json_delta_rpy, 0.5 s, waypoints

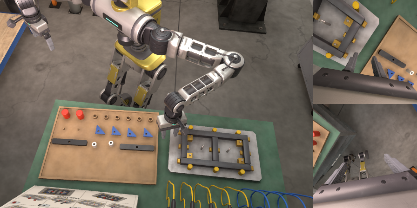R 343 -213 226, 0 0 -100, 0 -100 0, 110. L 256 469 97, 12 11 -99, 84 -54 5, 41. Base. Camera 639 666 1032, -42 -31 -85, -66 75 6

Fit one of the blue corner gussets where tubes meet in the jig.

{"right": {"position": {"x": -0.1, "y": 0.1, "z": -0.1}}, "left": {"position": {"x": 37.3, "y": -84.8, "z": -14.5}, "rotation": {"roll": -6.2, "pitch": 7.0, "yaw": 25.8}, "grip": 0.42}, "base": {"forward": 0.0, "left": 0.1, "turn_left": 0.0}}
